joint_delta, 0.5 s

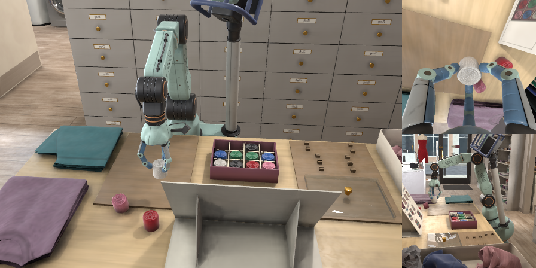R joints 0 -1 97 1 70 16, 434 6 137, 3 2 -100, 96 -28 3, 41, tips 0 -28 146, 25 15 147, -24 14 146. Torso joints 81. Base. Camera 1353 251 822, -85 -10 -52, -12 99 -1

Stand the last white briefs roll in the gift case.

R408434581485494384485t500509497i488493496m511494496 B500500500
